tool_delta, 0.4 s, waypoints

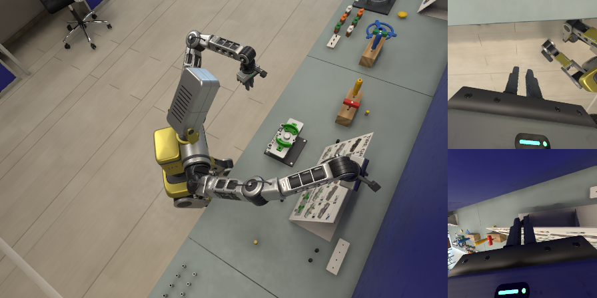R 365 986 382, 57 81 17, -40 45 -80, 7. L -20 1119 944, -1 100 0, -75 0 -66, 16. Base. Camera 1316, -12 88 47, 99 13 0

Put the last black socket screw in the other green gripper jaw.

R382396515496476462493 L500500500 B500500500
